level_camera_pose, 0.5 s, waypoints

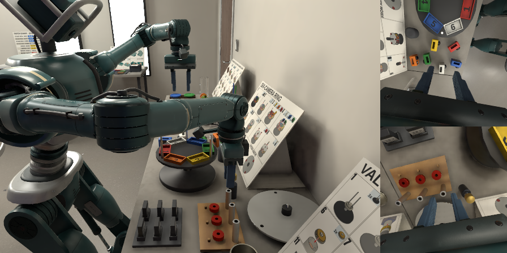R 98 399 600, 0 100 0, -1 0 100, 32. L -38 224 951, 0 100 0, -100 0 7, 42. Base. Camera 505, -1 37 93, 100 2 0
R525600400500600500499500600032 L490556488500600500400500507042 B500500500

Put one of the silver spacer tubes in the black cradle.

R525602400500600500499500600032 L497571510500600500434500425042
